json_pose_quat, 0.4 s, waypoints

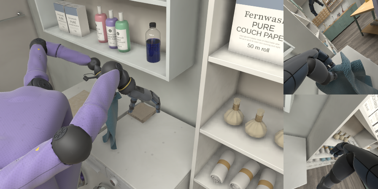R 490 73 510, 0 0 -100, 100 0 0, 83, tips 17 -11 104, 26 92 107, 7 92 107. L 316 443 316, 10 -11 -99, -72 68 -15, 5, tips 16 -26 106, 26 -46 108, 7 -47 108. Camera 478 -628 1062, 1 82 -57, 100 -4 -5
{"right": {"position": [0.490, 0.073, 0.510], "rotation": [0.000, 0.707, 0.707, -0.001], "gripper": 0.083, "thumb": [0.017, -0.011, 0.104], "index": [0.026, 0.092, 0.107], "middle": [0.007, 0.092, 0.107]}, "left": {"position": [0.316, 0.443, 0.316], "rotation": [0.026, -0.392, 0.917, -0.070], "gripper": 0.005, "thumb": [0.016, -0.026, 0.106], "index": [0.026, -0.046, 0.108], "middle": [0.007, -0.047, 0.108]}}

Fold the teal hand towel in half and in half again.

{"left": {"position": [0.278, 0.494, 0.370], "rotation": [0.025, -0.386, 0.919, -0.071], "gripper": 0.000, "thumb": [0.021, -0.062, 0.089], "index": [0.026, -0.023, 0.092], "middle": [0.007, -0.031, 0.099]}}
